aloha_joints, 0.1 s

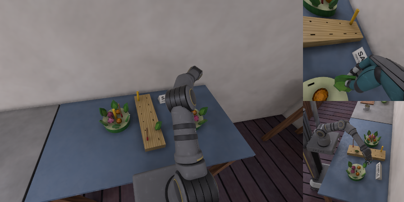R joints 0 55 -43 69 55 69 -77, 537 -169 129, -34 -10 -93, 81 48 -35, 4, tips 13 30 104, 18 46 105, 4 46 105. Torso joints 594. Base. Camera 17 140 745, 66 -15 -74, -23 -97 0
[0.002, 0.957, -0.742, 1.203, 0.953, 1.207, -1.350, 0.05, 0.013, 0.030, 0.104, 0.018, 0.046, 0.105, 0.004, 0.046, 0.105, 0.594, 0.000, 0.000, 0.000]

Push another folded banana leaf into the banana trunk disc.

[0.005, 0.956, -0.739, 1.205, 0.955, 1.201, -1.364, 0.00, 0.013, 0.039, 0.102, 0.017, 0.042, 0.104, 0.004, 0.043, 0.104, 0.594, 0.000, 0.000, 0.000]
